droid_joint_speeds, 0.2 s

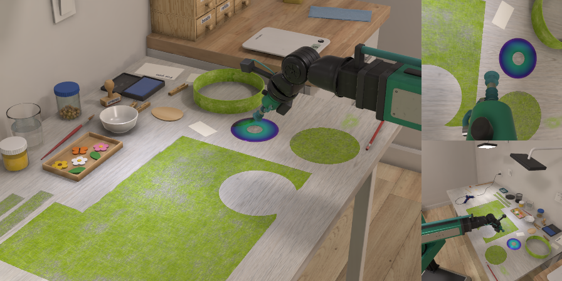R joints -37 88 28 28 0 -54 150, 564 388 855, 45 34 -83, 85 -44 28, 40. Torso joints 530. Camera -768 838 1647, 83 -21 -52, -25 -97 -1

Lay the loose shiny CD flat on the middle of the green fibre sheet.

[0.33, -0.08, 0.049, 0.049, 0.03, -0.36, 0.00, 0.00, 0.000]
